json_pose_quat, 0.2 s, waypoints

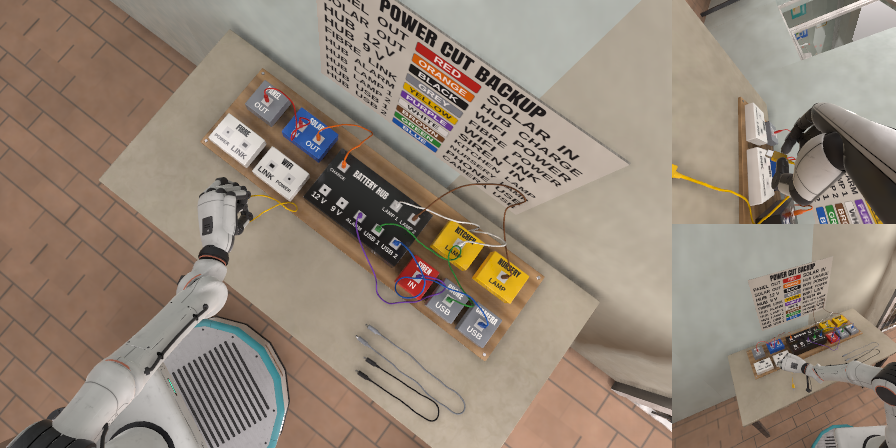R 575 419 130, 64 19 -75, 14 93 35, 1, tips 25 50 155, 26 81 157, 9 64 90, -14 61 79, -31 59 72. Base. Camera 651 96 1277, 7 13 -99, 86 -51 0
{"arm": {"position": [0.575, 0.419, 0.130], "rotation": [0.325, 0.125, 0.926, 0.147], "gripper": 0.001, "thumb": [0.025, 0.050, 0.155], "index": [0.026, 0.081, 0.157], "middle": [0.009, 0.064, 0.090], "ring": [-0.014, 0.061, 0.079], "little": [-0.031, 0.059, 0.072]}, "base": [0.000, 0.000, 0.000]}

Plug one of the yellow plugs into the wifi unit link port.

{"arm": {"position": [0.591, 0.428, 0.131], "rotation": [0.366, 0.078, 0.917, 0.142], "gripper": 0.000, "thumb": [0.025, 0.059, 0.151], "index": [0.027, 0.072, 0.152], "ring": [-0.015, 0.061, 0.079], "little": [-0.030, 0.059, 0.073]}}
